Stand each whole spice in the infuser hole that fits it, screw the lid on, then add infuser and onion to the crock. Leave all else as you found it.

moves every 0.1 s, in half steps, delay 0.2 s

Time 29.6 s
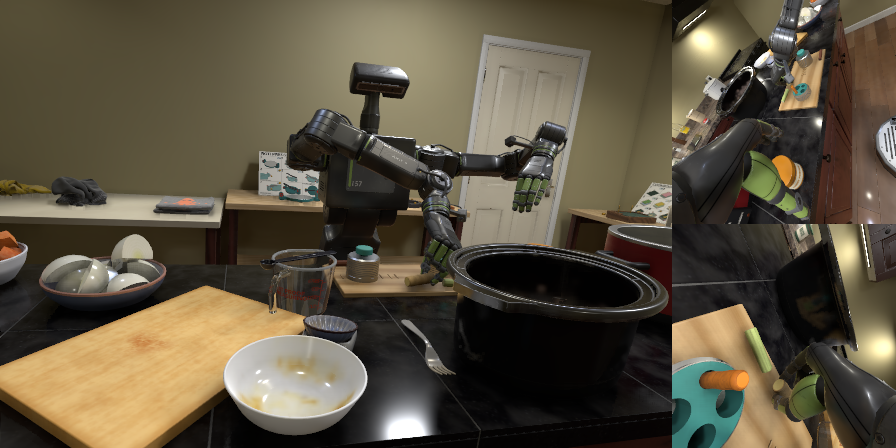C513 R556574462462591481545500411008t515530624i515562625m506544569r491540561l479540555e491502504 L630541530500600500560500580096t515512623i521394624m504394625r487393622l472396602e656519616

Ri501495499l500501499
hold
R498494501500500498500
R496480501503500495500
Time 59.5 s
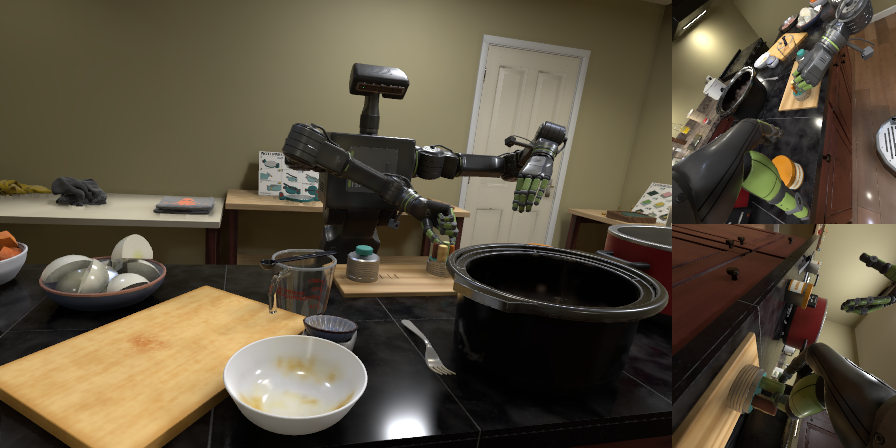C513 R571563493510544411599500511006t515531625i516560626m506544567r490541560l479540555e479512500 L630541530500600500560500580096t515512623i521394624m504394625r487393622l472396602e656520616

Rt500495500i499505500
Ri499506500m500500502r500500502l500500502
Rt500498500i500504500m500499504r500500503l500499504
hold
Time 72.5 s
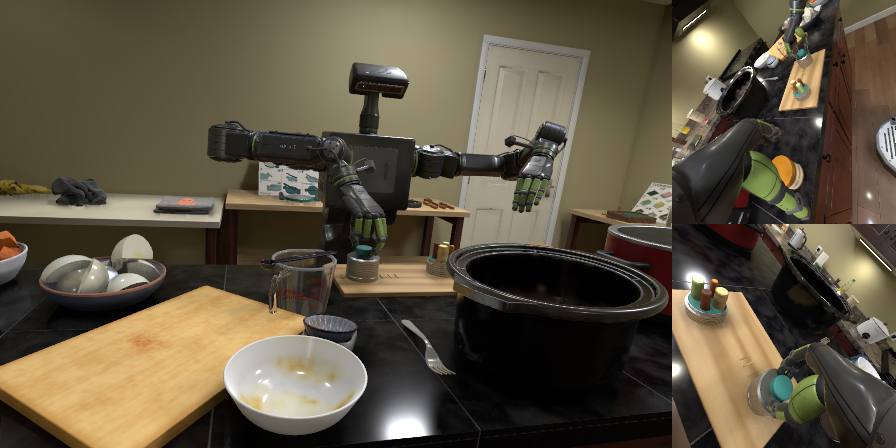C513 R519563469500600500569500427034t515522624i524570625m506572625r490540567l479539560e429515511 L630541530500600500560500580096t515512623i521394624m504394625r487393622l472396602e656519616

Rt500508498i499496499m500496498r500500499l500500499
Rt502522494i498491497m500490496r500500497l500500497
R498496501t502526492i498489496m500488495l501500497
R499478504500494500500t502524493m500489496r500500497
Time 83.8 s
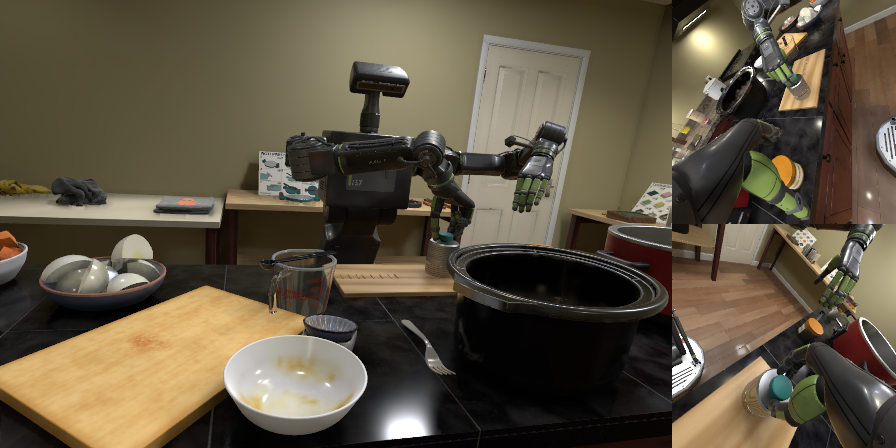C513 R568556486500600501584500555034t515522624i524570625m506571626r490541566l479539559e482521500 L630541530500600500560500580096t515512623i521394624m504394625r487393622l472396602e656518617

R496502501i499499500m500497499
R496508501t501516496i499493498m500491497r500500498l500500499
R496512501t502525492i498488496m499486495r500500497l500500497
R496512501t503529490i498486496m499485495
Rt503532488i498485495m499483494r500500497l501501497
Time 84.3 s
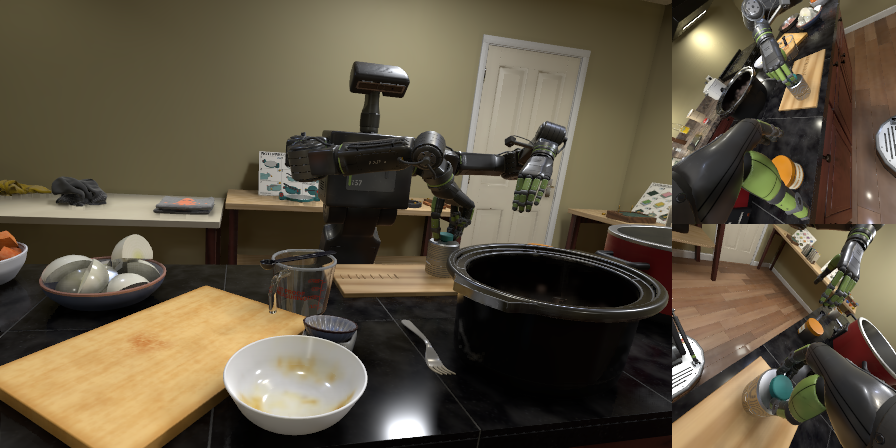C513 R567557486500600501584499555030t515524624i524569625m506570625r490541565l479539559e482522500 L630541530500600500560500580096t515512623i521394624m504394625r487393622l472396602e656518617

Rt504533488i498484496r500500497
R498512501500514502500i498484495l501501498
R498512501499550504500r500500497l500500498
R498512501497580503500
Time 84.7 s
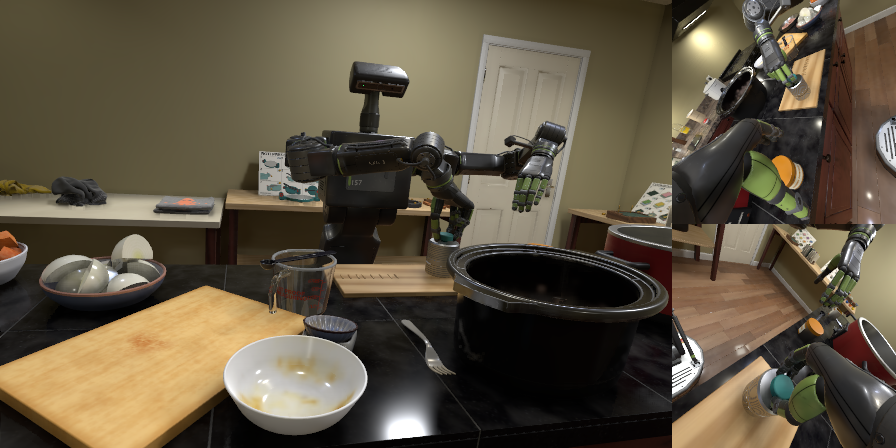C513 R567557486500600501585499553029t515525624i524568625m505569625r490541561l479540555e481522500 L630541530500600500560500580096t515512623i521394624m504394625r487393622l472396602e656519616

R498512502498592502500r500501497l500500498
R498512500500594500500
R498514500500592500500
R498514501500592500500t504533487r500501498l500501499
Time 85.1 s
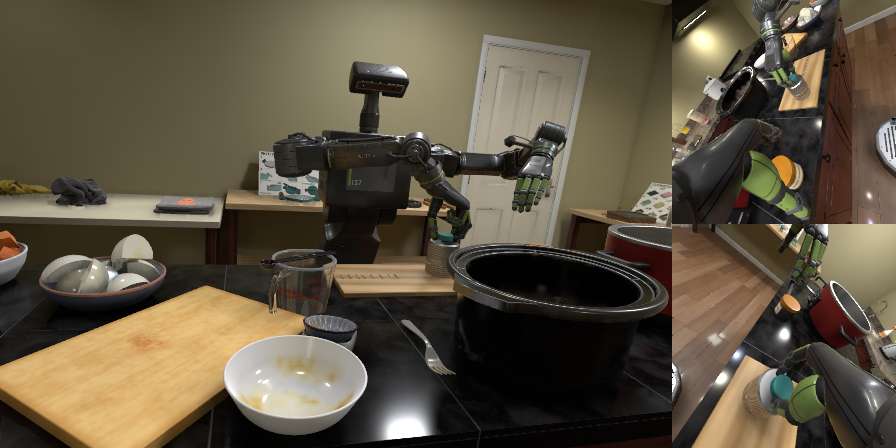C513 R568557487499600500600501498029t515525624i524568625m505569625r490541558l479540553e470517499 L630541530500600500560500580096t515512623i521394624m504394625r487393622l472396602e656519616

R498512501500594502500
R498512500501594502500
R498512500500594502500
R498512500500594502500
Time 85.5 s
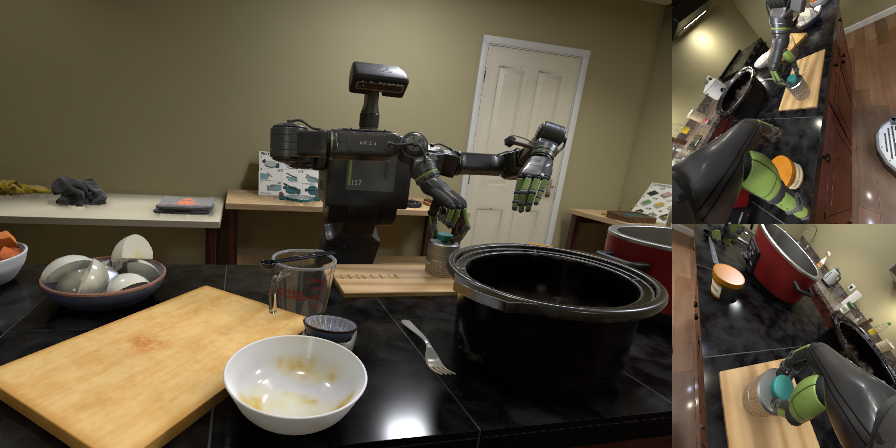C513 R568557487499600501575501434029t514525624i524567625m505569625r490542556l478541551e474509500 L630541530500600500560500580096t515512623i521394624m504394625r487393622l472396602e656519616

R498514500500594502500
R496512499500594502500
R496512499500594502500
R496512499500594502500
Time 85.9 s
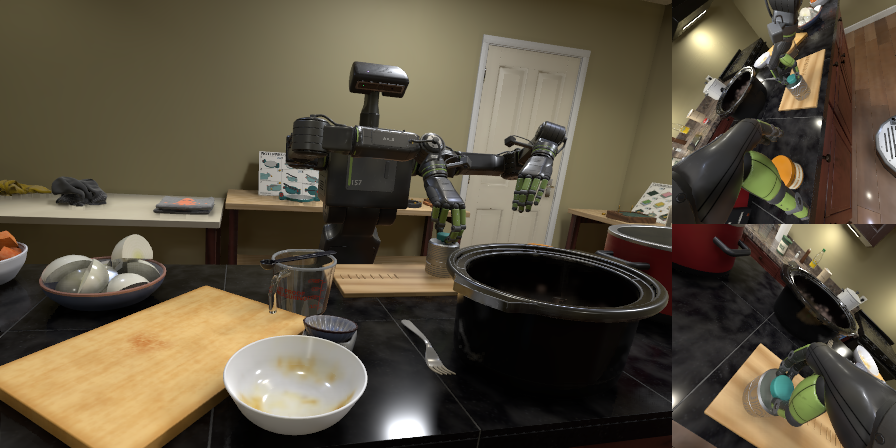C513 R568557486500600501515501401029t514524624i524567624m505569624r490542556l478541551e489507503 L630541530500600500560500580096t515512623i521394624m504394625r487393622l472396602e656519616

R496512499500592502500
R496512499501592502500
R496512499501594502500
R496512501500590502500
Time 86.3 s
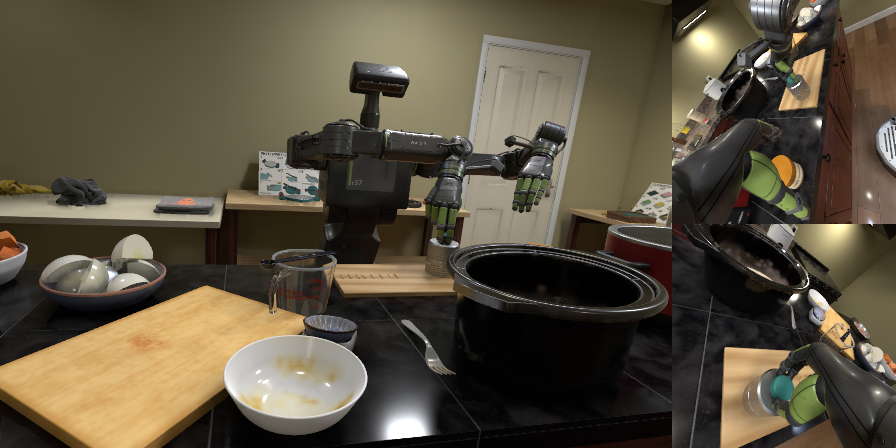C513 R568557486500600500448500415029t513524624i524567624m505569624r490542556l478541551e507510509 L630541530500600500560500580096t515512623i521394624m504394625r487393622l472396602e656519616

R496510501500558502500
R496510501500522500500
hold
Rt507533488r499501500
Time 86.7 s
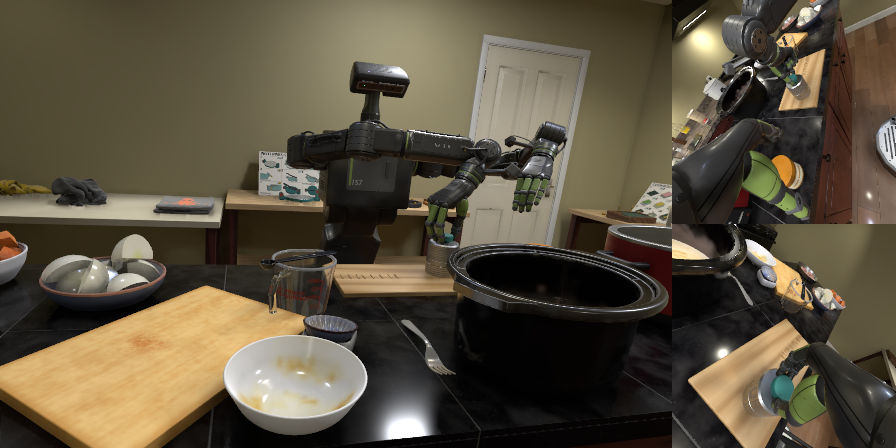C513 R568557486499600500412499452028t513525624i524567624m505569625r490542556l478541551e517506516 L631541530500600500560500580096t515512623i521394624m504394625r487393622l472396602e656519616

Re509500506
R498510501 Lr500501500
Li501500500m501500500r500518501l500505503
Li502500500r501547490l503533506
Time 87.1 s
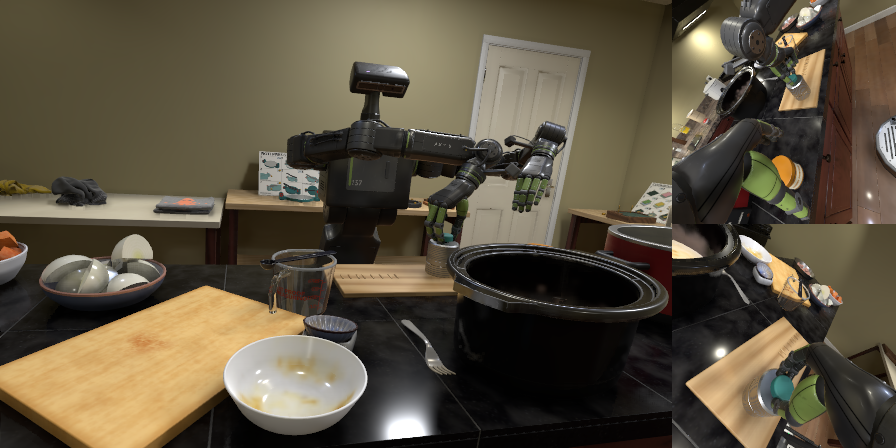C513 R568557486500600500412500453029t514524624i524567624m505569624r490543556l478541551e517505516 L630541530500600500560500580096t515512623i521394624m504394625r487393622l472396602e656520616

Li502500500m502500500r502562461l507560489
Lr502544450l507557460
Lr501517458l502529455
Lr501502480
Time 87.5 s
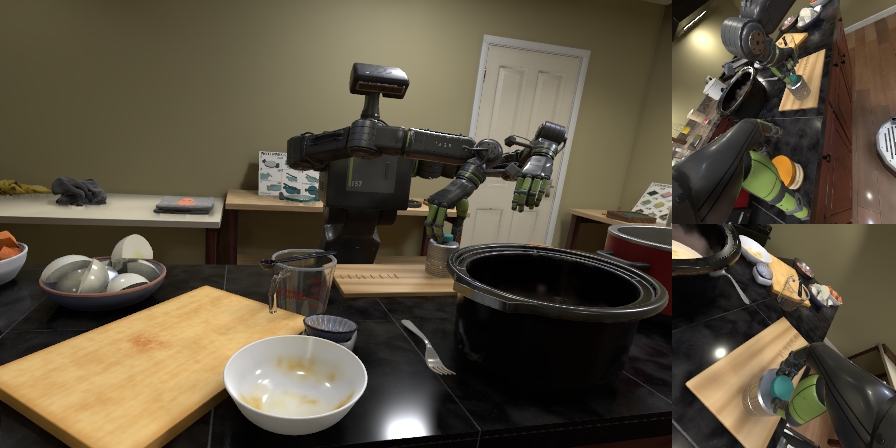C513 R568557486500600500412500453029t514524624i524567624m505569624r490543556l478541551e517505516 L630541530500600500560500580096t515512623i523395624m506394625r489453597l477445601e656519616

Ll500499489
Rt505528491i497488497m500487496 L496498499
R498504501t502511498i499495499m500495499 L491500488501500502500r500500499l501500498
R498498501t500499500i500501500m500501500 L484502472503500505500l501500499
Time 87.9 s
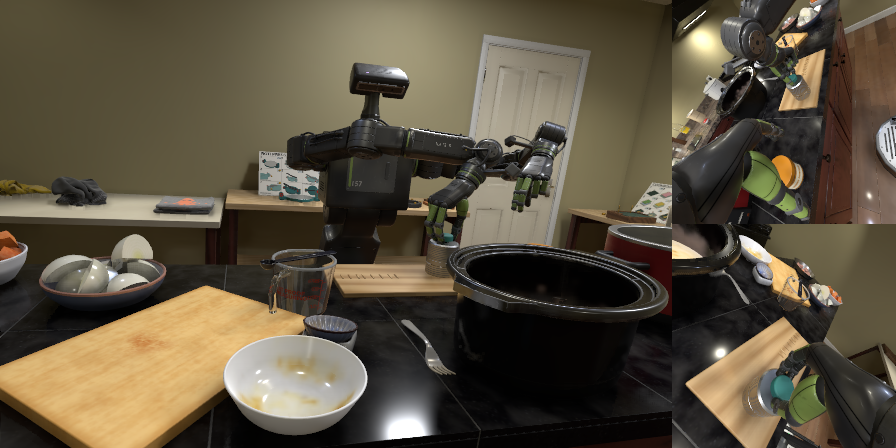C513 R568557486500600500412500453029t514524624i524567624m505569624r490543556l478541551e517505516 L630541530500600500560500580096t515512623i523394624m506394625r490460567l478461562e656520616

R498496501t500497500i501503500m500503500 L472504452506502508500
R498496501500498500500t500496500i500505500m500505500 L463506438510504510500
R495496503500478500500t501484500i500516500m500516500r500499504l500499503e489484495 L458510431511504515500
R495496505500454500500t501474500i500527501m501526500 L455512428512504517500
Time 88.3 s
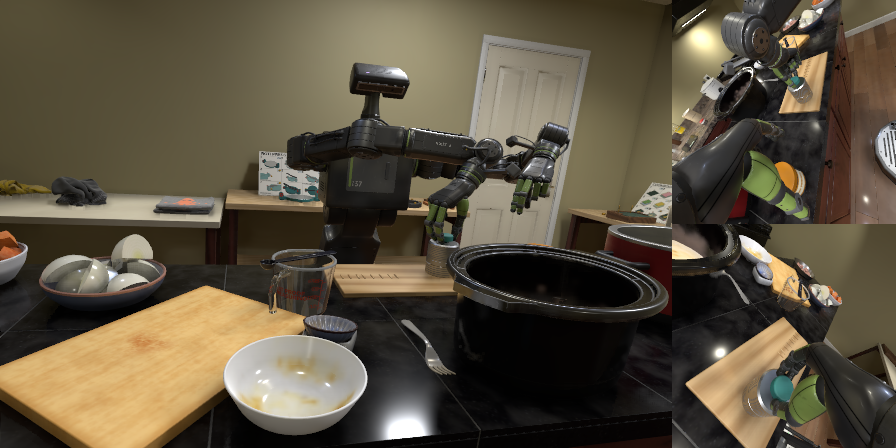C513 R568557486499600501412500452034t514522624i525570625m505572625r490543556l478541551e517505516 L626542522495600504561500579096t515512623i523394624m506394625r490460566l479461560e657523602

R492492506500428500500t501478500i500522501m501521500r501497504l501497504e444486469 L453514428514504518500
R495492505500406498500i499512500r500499505l501499505 L451516427516504520500
R495494503500396498500t500497500r500499505e415504458 L449520427517506522500
R497496503500396498500r500501503 L448524431519506523500
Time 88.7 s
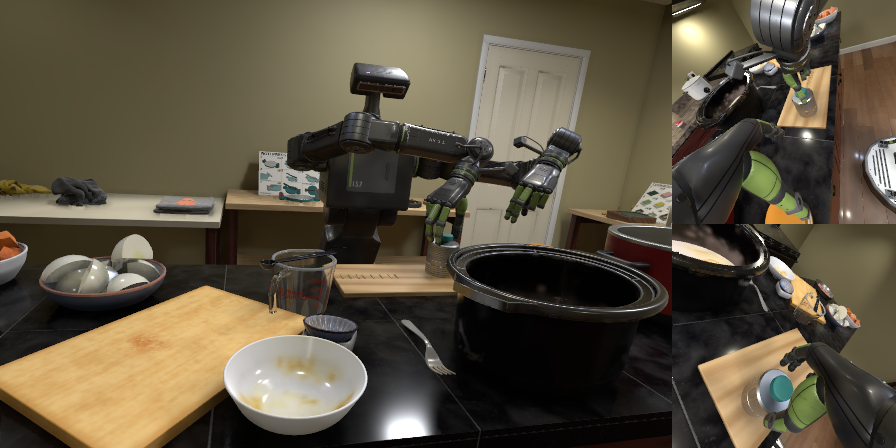C513 R568556486499600500440500420084t515497624i525596626m506596625r490540561l478539555e504501510 L617545506482597515563500577096t515512623i523394624m506394625r490460566l479461560e653527581

R497498503502396499500r500500502l500500502 L448524433520504521500
R497498503502396500500 L445526436520506521500
R497498503500396498500 L442530441519506523500
R497498503500396498500r500500501e421526486 L439534445519504523500
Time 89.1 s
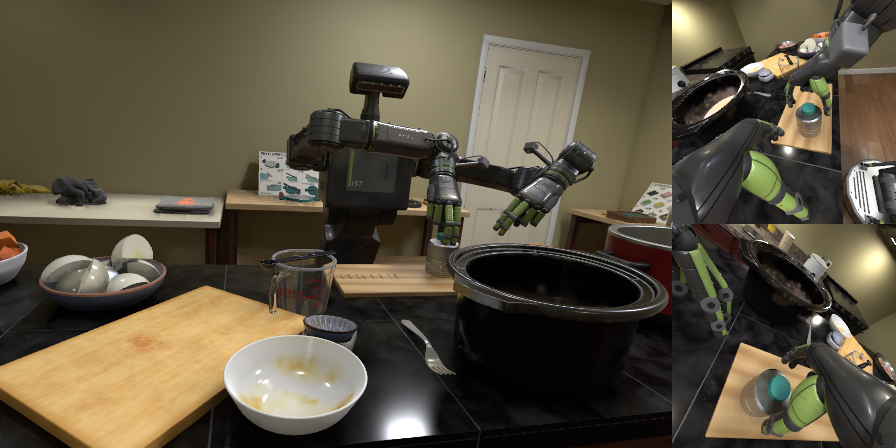C513 R568556486499600501515501401086t515496624i524597626m506597625r490541565l479539559e484503503 L605551490466589531567499574096t515512623i523394624m506394625r490460566l479461560e643531560

R498498501500402498500 L440536455518504519500
R498498501502408499500 L442536466517504516500
R498500501502414499500 L444538477515504516500
R500500502502416499500 L443540489513504513500e452518466
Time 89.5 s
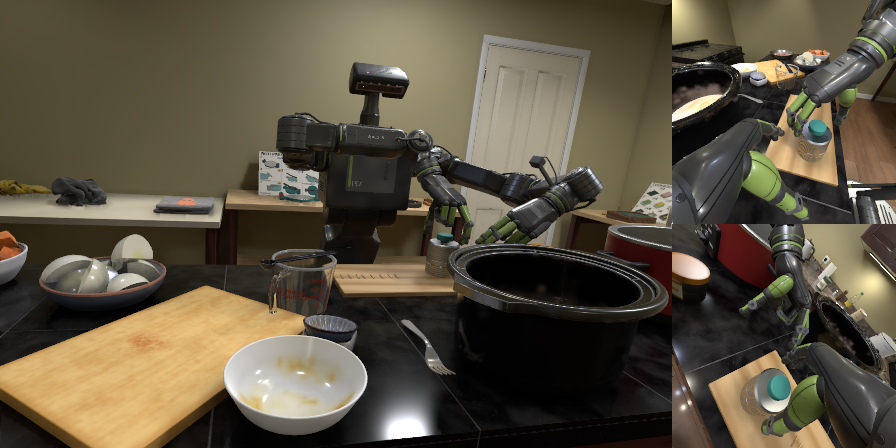C513 R567556486499600500585501447086t515496624i524597626m506597625r490540566l478539560e470509500 L590559478453575547570499571096t515512623i523394624m506394625r490460566l479461560e629535546

R498500501502416499500 L445542500512504511500e462520477
R498508501500412498500 L448540511510502510500
R498520501500410498500 L454540520510502510500
R499522504500420498500 L464532522508502508500
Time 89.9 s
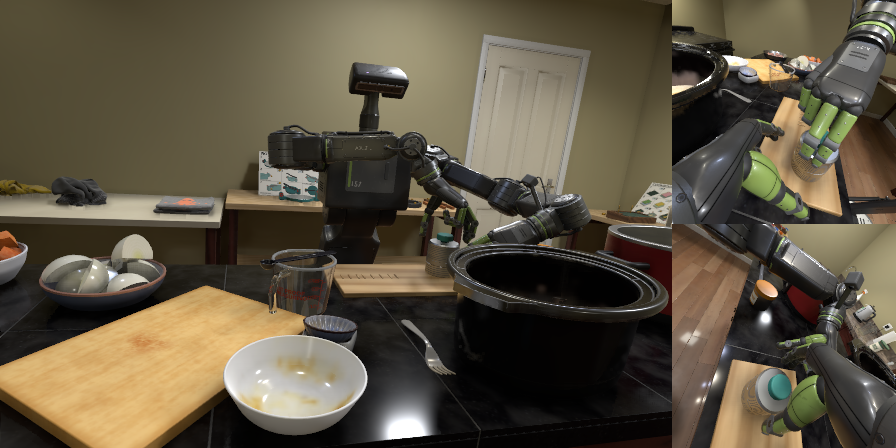C513 R567556486499600501600501500086t515496624i524597626m506597625r490540566l478539560e471518499 L579567477448566554572500569096t515512623i523394624m506394625r490460566l479461560e622540541

R499518504500436498500 L473524520505500505500
R499512504498460500500 L484512515
R499504504498484500500 L494502509
hold
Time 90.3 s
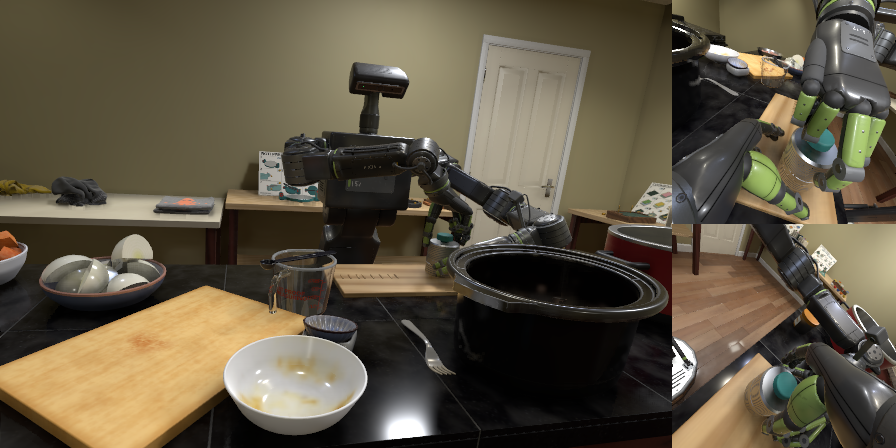C513 R568561486500600501585499552086t515496624i524597626m506597625r490540566l478539560e481525500 L572574481445560558573500568096t515512623i523394624m506394625r490460566l479461560e622546543

R496498501
hold
hold
L497498503
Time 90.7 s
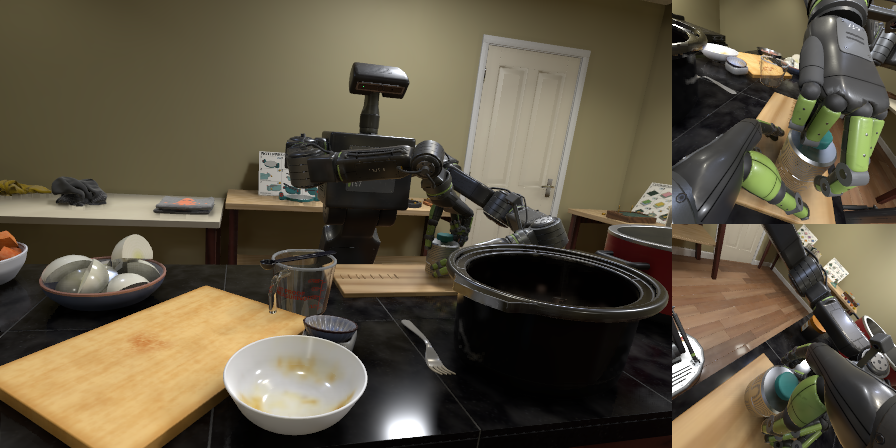C513 R568561486500600501584500555086t515496624i524597626m506597625r490540566l478539560e482525500 L572574481445560558573500569096t515512623i523394624m506394625r490460566l479461560e622546544

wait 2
Rt500502500i500499500m500497500
Rt500505500i500496500m500495500
Rm500495500
Rt500504500i500497500m500495500
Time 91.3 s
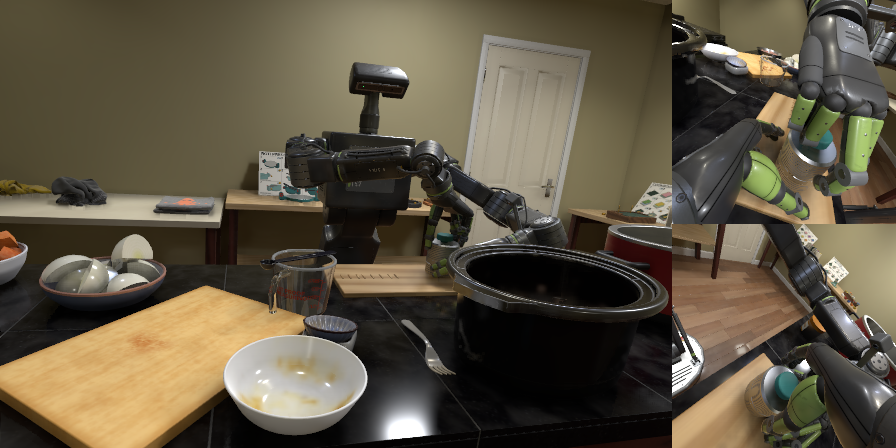C513 R568561486500600501584500555082t515498625i523595626m506595625r490540566l478539560e482525500 L572574481445560558573500569096t515512623i523394624m506394625r490460566l479461560e622546544

Rt500504500i500497500m500495500
Rt500504500i500497500m500495500
Rt500504500i500497500m500495500
Rt500504500i500497500m501500500
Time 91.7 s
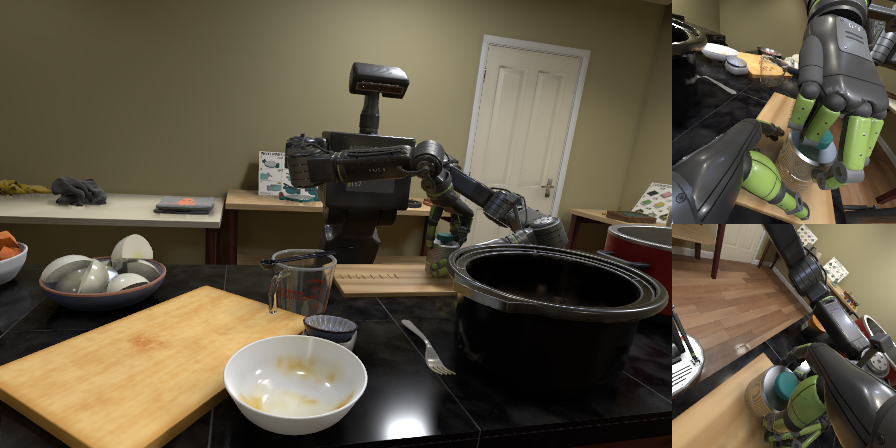C513 R568561486500600501584500555070t515504624i523590626m506589625r490540566l478539560e482525500 L572574481445560558573500569096t515512623i523394624m506394625r490460566l479461560e622546544

Rt500499500i500496500m500501500
Rt500499500
Rt500509500m500494500r500500499l500500499
R496500501500528500500t501524498i499490500m500488499r500500497l501500497
R496504501500570502500t502537494i499483499m500482497
R496506501500588500500t503537494i499482499m500482497r500500497l501501497 L495496503
R495508503500586498500t504537493i498480498m500479496r500500497l501500497
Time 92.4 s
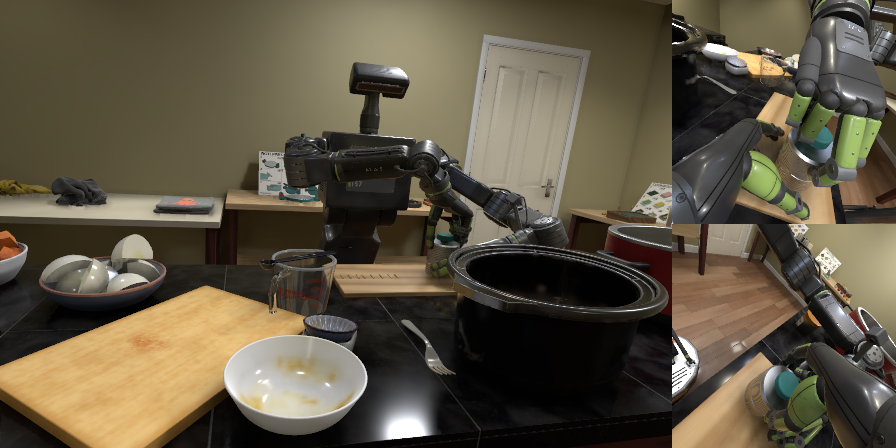C513 R568562486499600501595501532066t514507624i524588626m506588625r490540564l479539557e476524500 L572574481445560558573500569096t515512623i523394624m506394625r490460566l479461560e622546544

R497510503500582500500l500500498 L498498501
R498510501500582502500r500500497l500500498
R498510501500582502500l500500498
R498510501500586500500r500501497l500501498
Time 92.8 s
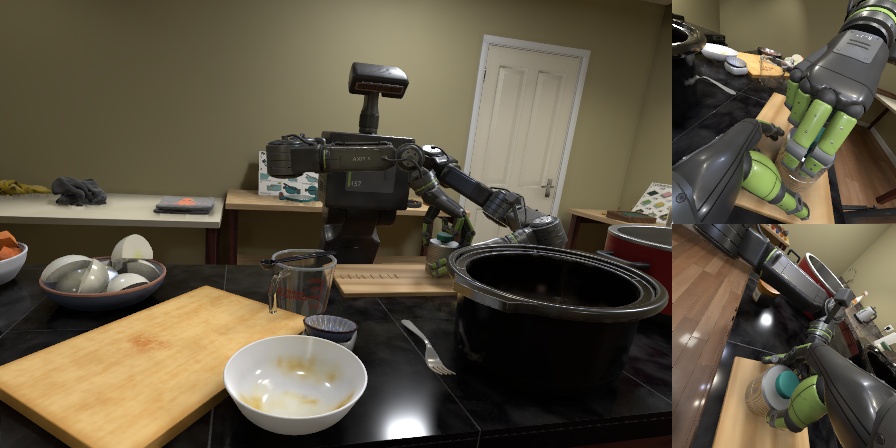C513 R568562486500600501595500470065t514507624i524587625m506588625r490540561l479539555e468518499 L572574481445560558573500569096t515512623i523394624m506394625r490460566l479461560e622546543

R498510501500594500500
R498510501500600502500
R498510501500602502500t505538493m499480497r500501498l500501498
R498510501500602502500e587490514
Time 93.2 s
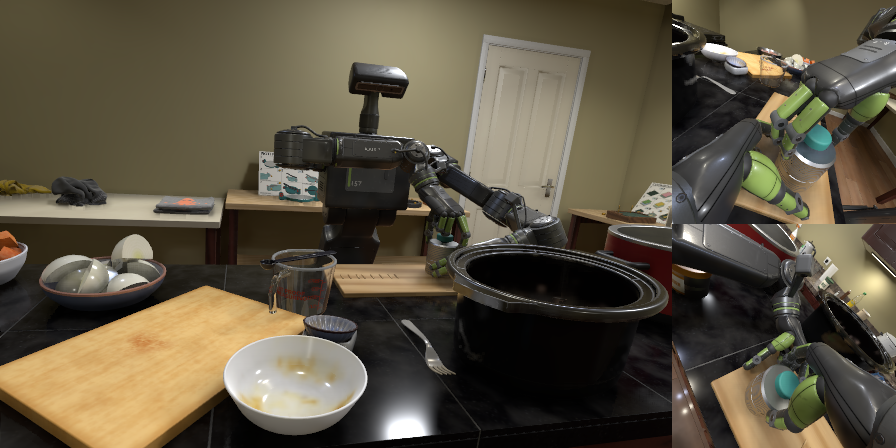C513 R568562486501600500554500416065t514507624i524587625m506587625r490541558l479540553e477514500 L572574481445560558573500569096t515512623i523394624m506394625r490460566l479461560e622546543

R498510501500602502500
R498510501500604502500m500481497r499501499
R498510501501604502500e593508532
R498510501501580502500e571502529
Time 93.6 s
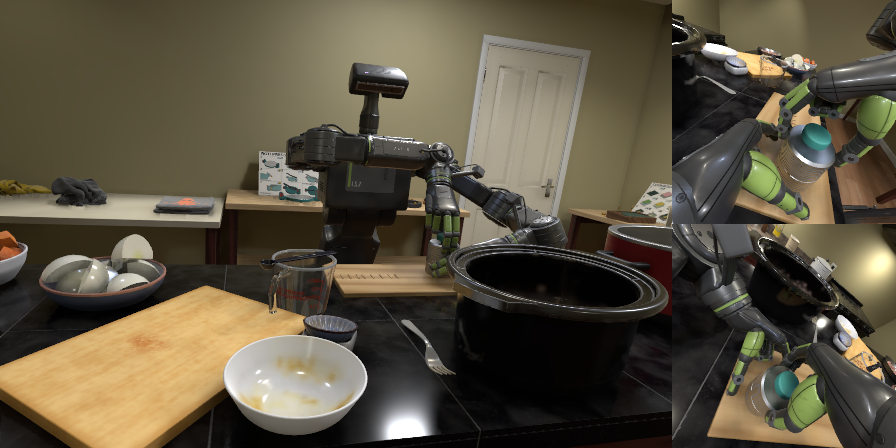C513 R568562486502600499480500402065t515507624i524587625m505587625r490542556l478541551e495513504 L572574482445560558573500569096t515512623i523394624m506394625r490460566l479461560e622547543

R497508503500538502500
R497508503500510502500
hold
hold
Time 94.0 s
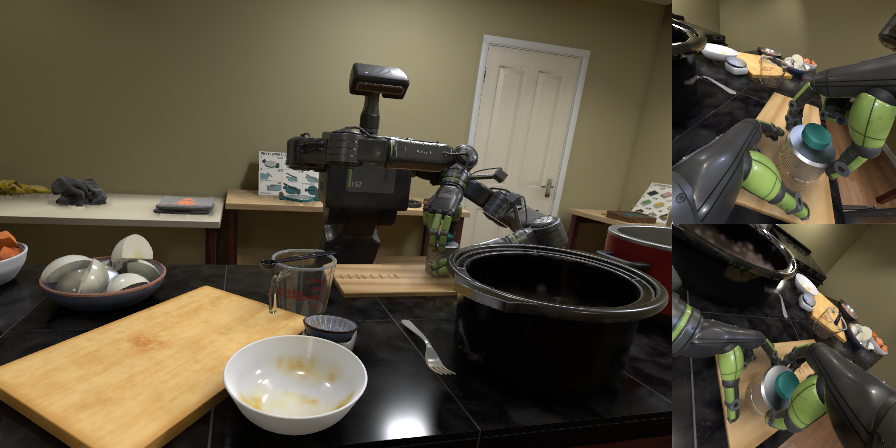C513 R568562486501600499446500416065t515507624i524587625m505587625r490542556l478541551e504512508 L572574481445560558573500569096t515512623i523394624m506394625r490460566l479461560e622547543

L490502510t500495501i500508501m500505500
L483504519500502500500
L481504520t500494501i501507501m500505500
L484502515t500493500i501505500m500505500
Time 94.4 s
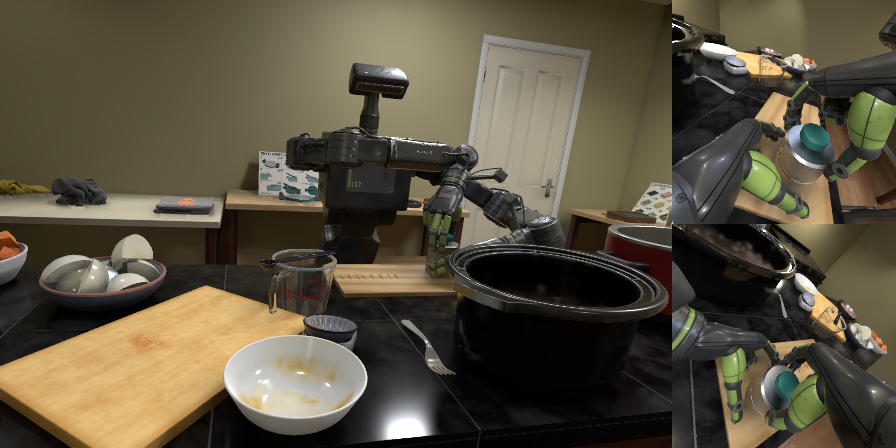C513 R568562486501600499446500416065t515507624i524587625m505587625r490542556l478541551e505512508 L570575483446560558573500568094t515508624i523401625m506398625r490460566l479461560e623548545

Lt500494500i500505500m500505500
Rt503538493r500501500 Lt500495500i500504500m500505500
L498498501t500494500i500504500m500505500
Lt500494500i500505500m500505500
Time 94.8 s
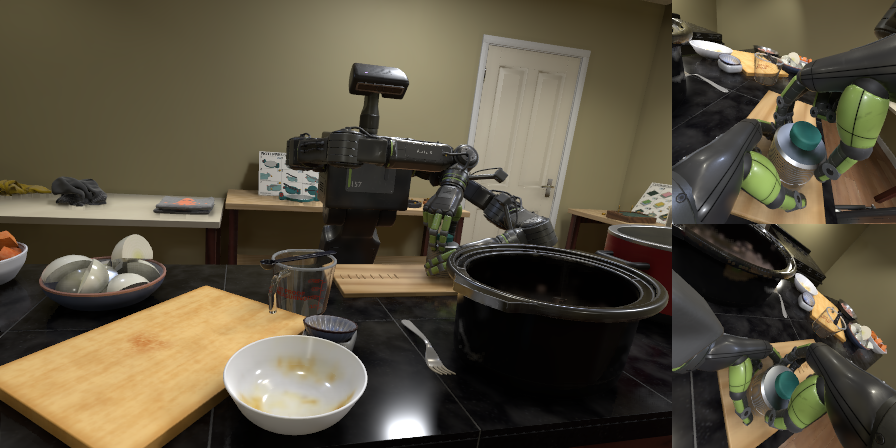C513 R568562486501600499446500416065t515507624i524587625m505587625r490543556l478541551e505512508 L568575485446560558573500568081t515501624i524407625m506403625r490460566l479461560e624549546

Lt500494500m500505500
Lt500494500i500504500m500505500
Lt500499500i500505500m500505500
Li500499500m500505500
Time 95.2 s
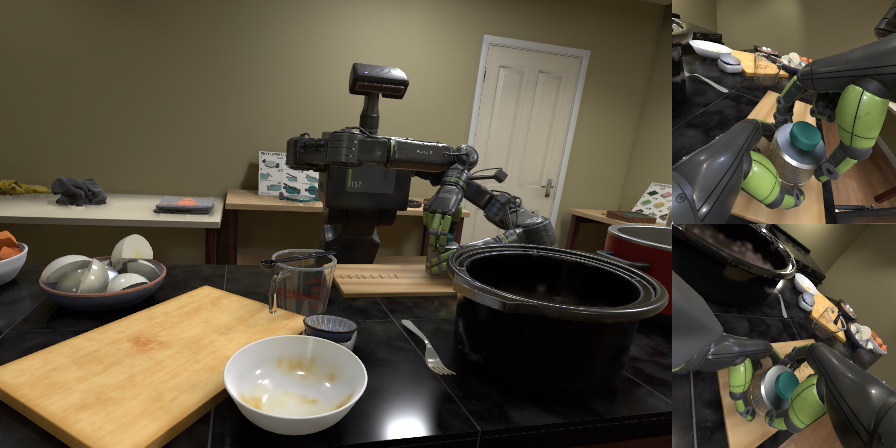C513 R568562486501600499446500416065t515507624i524587625m505587625r490543556l478541551e505512508 L568575485446560559573500568070t515496624i524412625m506410625r490460566l479461560e624549546

Li500499500m500505500
Lt500498500i499500500m501500500
Lt500489500i500505500m500503499r500500499l500500499
Lt501480500i499510500m500508499r500500497l500500497
R497510503500502500500 Lt501474498i499512499m500512498l501500497
R498512501502514500500 Lr500500497
R498512501501528502500 Lt501475497i499513499m500512498r500500497l501499497
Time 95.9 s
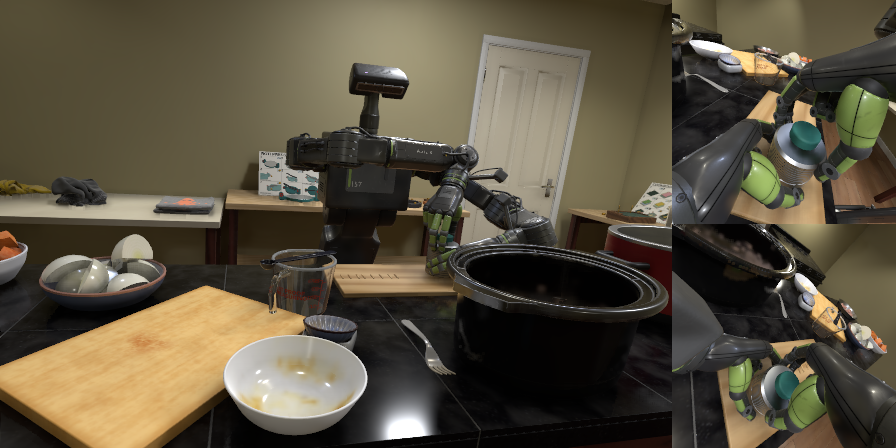C513 R568562486501600499446500416065t515507624i524587625m505587625r490543556l478541551e505512508 L568575485446560559573500568066t515494624i523413625m506413625r490460564l479461558e624549546

R499514504501534502500
R497514503502534500500 Lr500500497l500500498
R497516503502534500500 Lr500500497l500500498
R497516503502534500500
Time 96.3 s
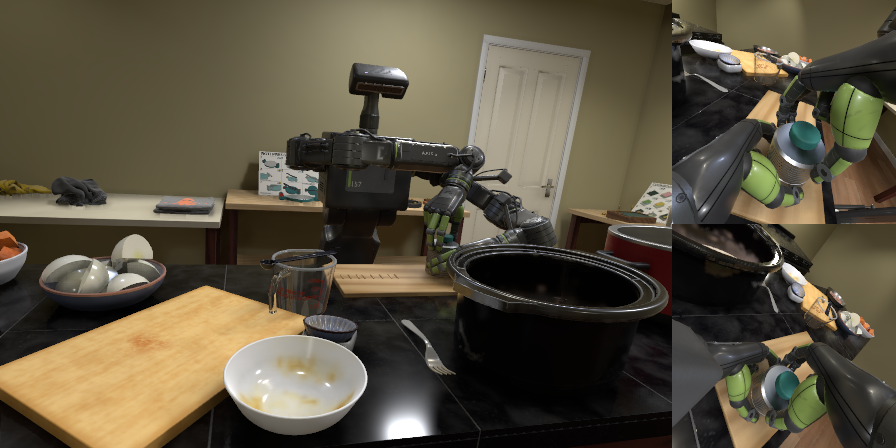C513 R568562486501600499430500429065t513507624i524587625m506587625r490543556l478541551e510514510 L568575485446560559574500568065t515494624i524414625m506414625r490460561l479460555e624549546

R497514503502534500500t506538493i498482499 Lr500499497l500499498
R499514504502534500500
R499514504502536500500
R499514504502534500500 Lr500499499l500499499
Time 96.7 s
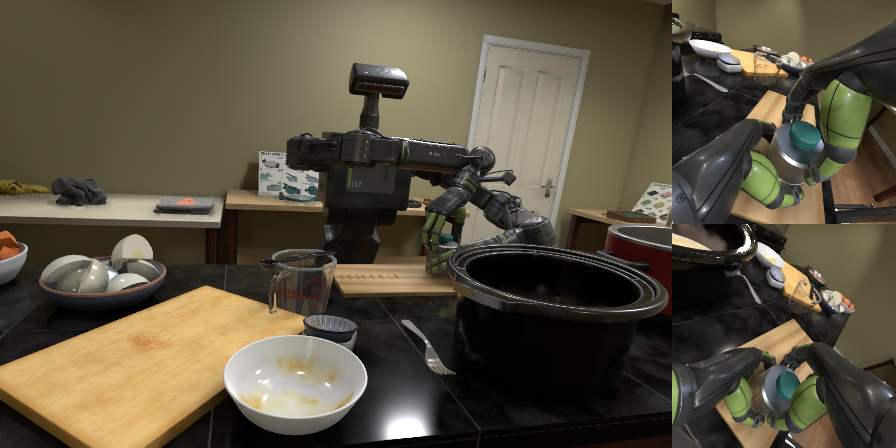C513 R568562486501600499415500448065t510507624i525587625m506587625r490543556l478541551e516511514 L568575485446560559574500568065t515494624i523414625m506414625r490459558l479460553e624549546

R499514506502522500500
hold
Lt502475498r499499499l500499499
L498498500500498500500
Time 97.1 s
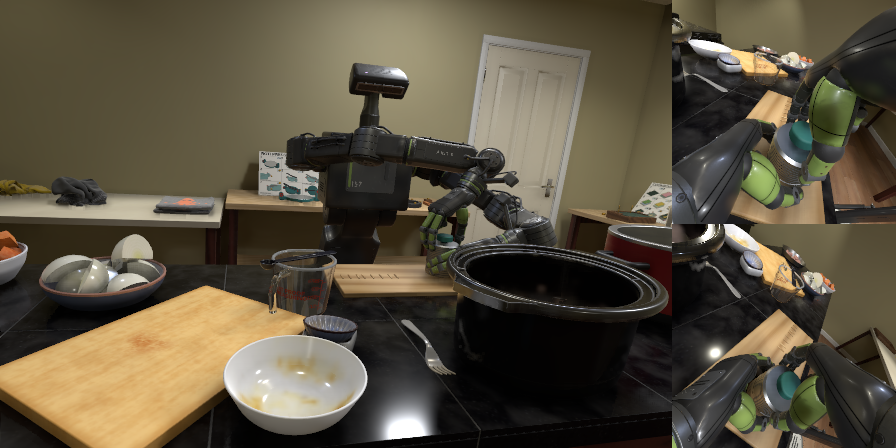C513 R568562486500600498406500465064t507508624i525586625m507588625r490543556l478541551e519509517 L568575485446560559574500568065t515494624i524414625m506414625r490458557l478459552e624549546

Rt511536494i497484499e505500505 Lt502481499i499509500m499509499
Rt512533495i497485499m499482497 Lt501493500i500503500m500503500r501500500l500501500
Rt512530496i497486499m499483497 Lt500501500i500499500m500499500r501501501l500501501
Rt512529497i497487500m499484498 Lt500503500i500497500m500497500
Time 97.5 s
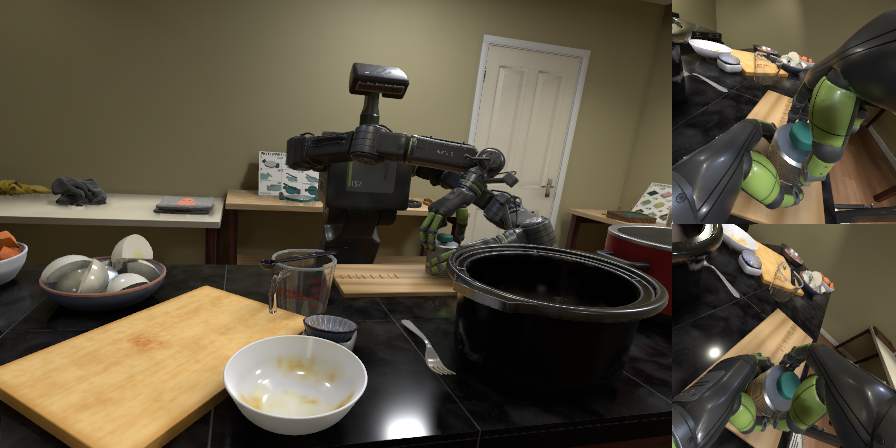C513 R568562486500600498406500465064t508508624i525587625m507588625r490543556l478541551e519508518 L568575485446560559574500568066t515494624i524413625m506413625r490458556l478458551e624549546

Rt511528497m499485498 L498498501t500504500i500495500m500495500
Rt509527497i498488500m499486498 Lt501515499i500484500m500484500r499500503l501500501
Lt501517498i500483499m500483500r500501504l501502505
Rt507526497 Lt500511499r500501507
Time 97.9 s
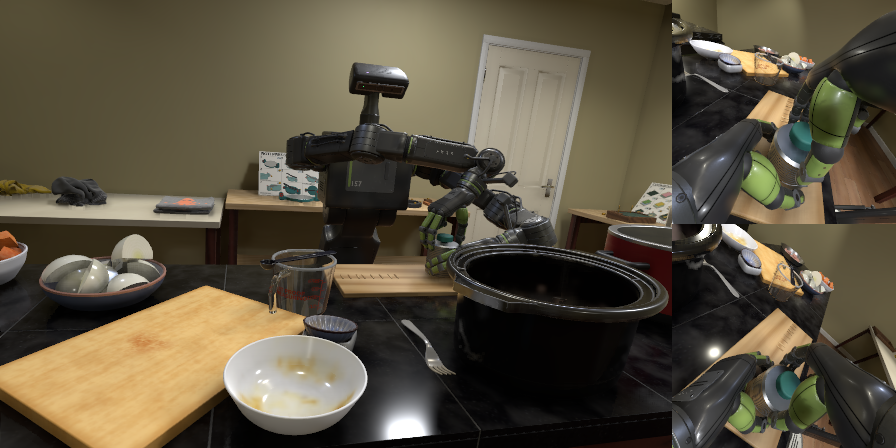C513 R568562486500600499406500465065t511507624i525587625m506588625r490543556l478541551e520508518 L568575485446560558573500568081t515502624i524405626m506406625r490459557l478459552e624549546

Li500497499l500501503
Rt506526498i498488500 Lr500500504l500500502
Rm500487499 L500498498
L513494489500498500500r500500502l500500502
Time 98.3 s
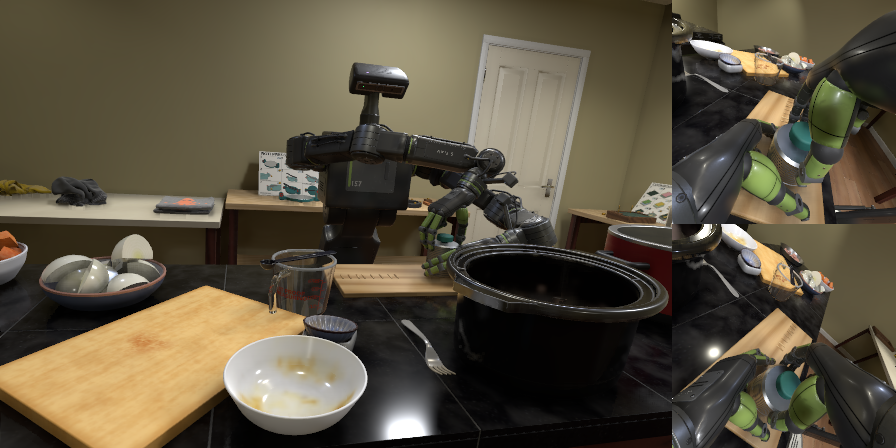C513 R568563486500600499406500465065t511507624i524587625m506587625r490543556l478541551e520508518 L568575485446560558573500568096t515513623i524394624m506394625r491460564l478461557e624549546

R500510502 L529486482500496500500
R500492502 L549464501501492502500l501500502
R499468504500498500500t505525498e504476509 L564442525501488502500e557478540
R499438506500486500500e494452507 L573430541501482502500e575474558
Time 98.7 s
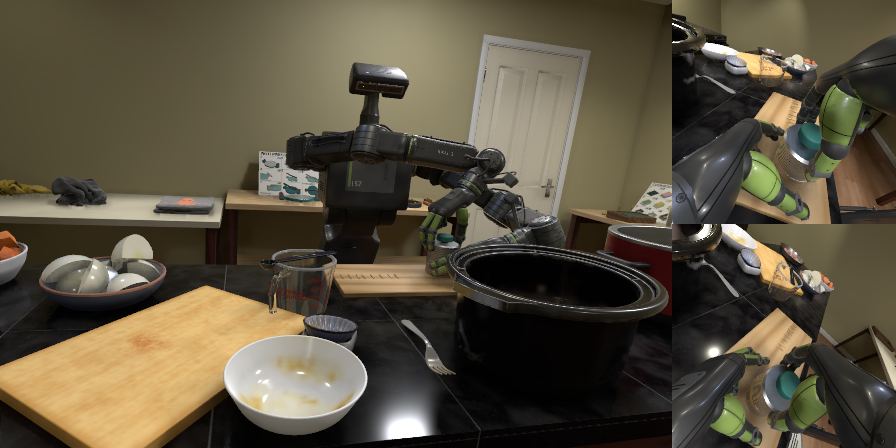C513 R568562486500600499406500465066t514507624i524588626m505587626r490543556l478541551e520508518 L577570484442559556570500572096t515512623i524394624m506394625r491460566l479461559e625547546

R496416507500470500500t500525497 L573420550503480503500
R491420502500452500500e463452490 L570418553503476505500i500504502
R492432500500436500500e451458482 L564418550503474505500i500504501
R494440501502430500500t500525497 L561418545505474505500i500501500
